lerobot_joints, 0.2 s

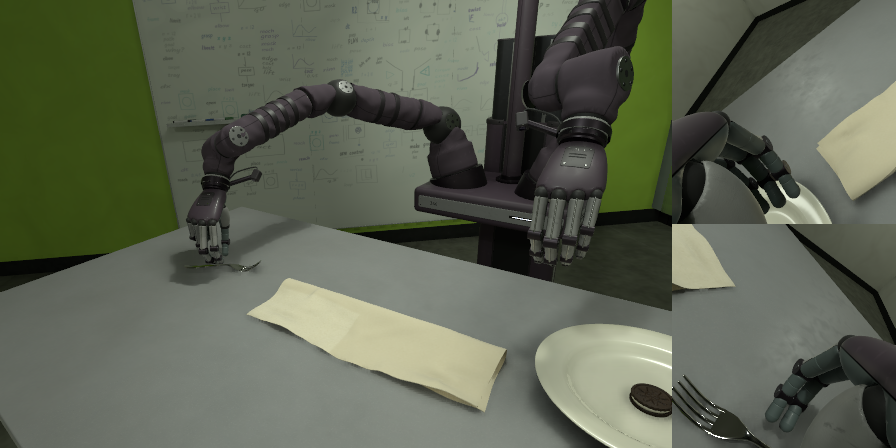R joints 25 58 25 49 -18 45 -42, 786 -380 37, -1 -1 -100, 87 49 -1, 24, tips 15 22 140, 23 62 140, 6 62 140, -9 32 70, -22 32 62. L joints -22 25 -25 102 -27 20 22, 671 278 172, 0 0 -100, -100 -5 0, 28, tips 15 -21 139, 21 -63 141, 4 -63 140, -13 -64 136, -28 -67 121. Torso joints 420. Camera 1270 405 432, -70 -62 -36, -64 76 -5
{"right_j1.pos": 24.5, "right_j2.pos": 58.1, "right_j3.pos": 25.0, "right_j4.pos": 49.1, "right_j5.pos": -18.1, "right_j6.pos": 45.0, "right_j7.pos": -42.0, "right_grip.pos": 21, "right_thumb_x.pos": 14.9, "right_thumb_y.pos": 22.3, "right_thumb_z.pos": 140.0, "right_index_x.pos": 23.3, "right_index_y.pos": 61.6, "right_index_z.pos": 140.4, "right_middle_x.pos": 6.2, "right_middle_y.pos": 61.7, "right_middle_z.pos": 140.1, "right_ring_x.pos": -8.6, "right_ring_y.pos": 32.3, "right_ring_z.pos": 70.4, "right_little_x.pos": -22.2, "right_little_y.pos": 31.7, "right_little_z.pos": 62.5, "left_j1.pos": -22.4, "left_j2.pos": 24.6, "left_j3.pos": -25.4, "left_j4.pos": 101.7, "left_j5.pos": -27.3, "left_j6.pos": 20.0, "left_j7.pos": 21.7, "left_grip.pos": 24, "left_thumb_x.pos": 15.3, "left_thumb_y.pos": -20.6, "left_thumb_z.pos": 139.4, "left_index_x.pos": 20.9, "left_index_y.pos": -63.1, "left_index_z.pos": 140.6, "left_middle_x.pos": 3.8, "left_middle_y.pos": -63.3, "left_middle_z.pos": 140.2, "left_ring_x.pos": -12.5, "left_ring_y.pos": -64.4, "left_ring_z.pos": 136.1, "left_little_x.pos": -27.6, "left_little_y.pos": -66.9, "left_little_z.pos": 121.0, "t1.pos": 419.6}

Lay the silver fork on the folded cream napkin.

{"right_j1.pos": 24.5, "right_j2.pos": 58.4, "right_j3.pos": 25.0, "right_j4.pos": 49.0, "right_j5.pos": -18.2, "right_j6.pos": 44.9, "right_j7.pos": -42.1, "right_grip.pos": 22, "right_thumb_x.pos": 15.1, "right_thumb_y.pos": 22.4, "right_thumb_z.pos": 140.2, "right_index_x.pos": 23.3, "right_index_y.pos": 61.8, "right_index_z.pos": 140.4, "right_middle_x.pos": 6.2, "right_middle_y.pos": 61.9, "right_middle_z.pos": 140.2, "right_ring_x.pos": -8.6, "right_ring_y.pos": 32.3, "right_ring_z.pos": 70.5, "right_little_x.pos": -22.3, "right_little_y.pos": 31.6, "right_little_z.pos": 62.3, "left_j1.pos": -22.5, "left_j2.pos": 24.6, "left_j3.pos": -25.4, "left_j4.pos": 101.7, "left_j5.pos": -27.3, "left_j6.pos": 20.0, "left_j7.pos": 21.7, "left_grip.pos": 24, "left_thumb_x.pos": 15.3, "left_thumb_y.pos": -20.7, "left_thumb_z.pos": 139.4, "left_index_x.pos": 20.9, "left_index_y.pos": -63.0, "left_index_z.pos": 140.6, "left_middle_x.pos": 3.9, "left_middle_y.pos": -63.7, "left_middle_z.pos": 140.0, "left_ring_x.pos": -12.6, "left_ring_y.pos": -64.4, "left_ring_z.pos": 136.1, "left_little_x.pos": -27.6, "left_little_y.pos": -66.9, "left_little_z.pos": 121.0, "t1.pos": 419.5}
